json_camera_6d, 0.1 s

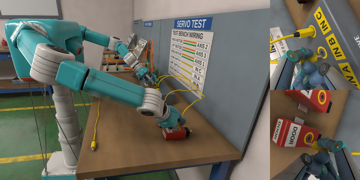R 165 136 610, 57 46 68, 82 -34 -46, 0, tips 0 26 78, 14 0 125, 0 16 125, 15 0 92. L 112 -31 933, 66 74 -11, -75 65 -11, 0, tips 0 -26 79, 13 0 124, 0 -17 124, 15 0 92. Base. Camera 1256, 0 -92 -39
{"right": {"position": [0.165, 0.136, 0.610], "rotation": [-0.024, -0.819, 0.573, 0.821, -0.344, -0.456], "gripper": 0.000, "thumb": [0.000, 0.026, 0.078], "index": [0.014, 0.000, 0.125], "middle": [0.000, 0.016, 0.125], "ring": [0.015, 0.000, 0.092]}, "left": {"position": [0.112, -0.031, 0.933], "rotation": [0.012, -0.153, -0.988, -0.752, 0.650, -0.110], "gripper": 0.000, "thumb": [0.000, -0.026, 0.079], "index": [0.013, 0.000, 0.124], "middle": [0.000, -0.017, 0.124], "ring": [0.015, 0.000, 0.092]}, "base": [0.000, 0.000, 0.000]}

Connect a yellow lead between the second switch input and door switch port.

{"right": {"position": [0.165, 0.135, 0.611], "rotation": [-0.038, -0.831, 0.556, 0.808, -0.352, -0.472], "gripper": 0.000, "thumb": [0.000, 0.023, 0.085], "index": [0.006, 0.001, 0.121], "middle": [0.000, 0.005, 0.120], "ring": [0.020, 0.000, 0.081]}, "left": {"position": [0.112, -0.031, 0.933], "rotation": [0.005, -0.166, -0.986, -0.745, 0.657, -0.115], "gripper": 0.000, "thumb": [0.000, -0.023, 0.085], "index": [0.002, 0.000, 0.118], "middle": [0.000, -0.004, 0.118], "ring": [0.018, 0.000, 0.084]}, "base": [0.000, 0.000, 0.000]}
